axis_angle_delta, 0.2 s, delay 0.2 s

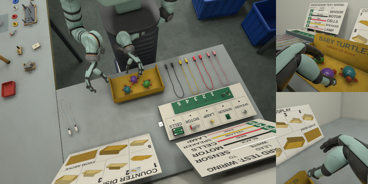R 423 -242 170, 69 33 -64, 43 -90 0, 60, tips 13 3 105, 18 76 106, 4 75 105. L 350 -74 56, 70 -42 -58, -59 -80 -14, 60, tips 12 -3 105, 17 -76 106, 4 -75 105. Base. Camera 743 -106 853, -33 3 -94, 26 96 -6

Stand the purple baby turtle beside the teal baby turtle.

right position: 0.0 0.0 0.0; rotation: -0.96 0.27 -0.10 0.1; gripper: 6.0; thumb: 0.0 0.0 0.0; index: 0.0 0.0 0.0; middle: 0.0 0.0 0.0
left position: -0.4 2.6 7.0; rotation: -0.34 0.53 0.77 1.2; thumb: 0.1 0.0 0.0; index: 0.0 0.0 0.0; middle: 0.0 0.0 0.0
